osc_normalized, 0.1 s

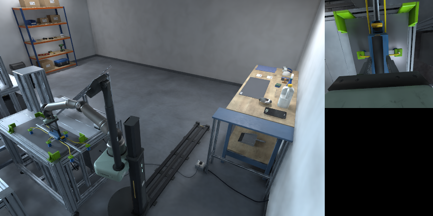R 705 -14 80, -14 3 -99, 22 97 0, 42. Base. Camera -723 1000 1144, 29 -81 -50, -94 -34 0

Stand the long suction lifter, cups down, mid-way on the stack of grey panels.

[0.012, -0.003, 0.000, -0.043, -0.194, 0.003, 0.24, 0.000, 0.000, 0.000]
